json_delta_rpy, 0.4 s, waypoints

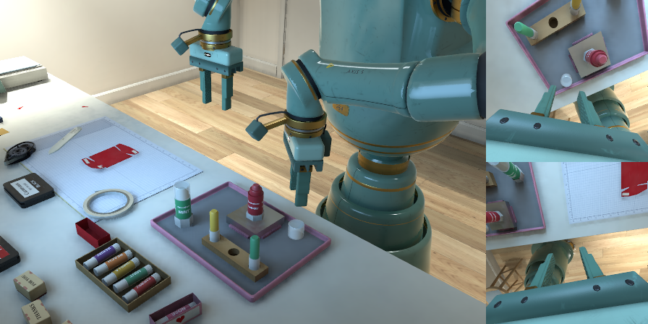R 419 -90 912, 1 1 -100, 42 -91 0, 48. L 382 204 843, 0 -1 -100, -34 -94 1, 42. Camera 765 790 1297, -37 -79 -50, -91 42 1

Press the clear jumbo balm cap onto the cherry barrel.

{"right": {"position": {"x": 0.1, "y": 0.0, "z": -0.1}}, "left": {"position": {"x": 0.2, "y": 1.3, "z": -49.4}, "rotation": {"roll": 0.5, "pitch": 0.1, "yaw": 7.6}}}
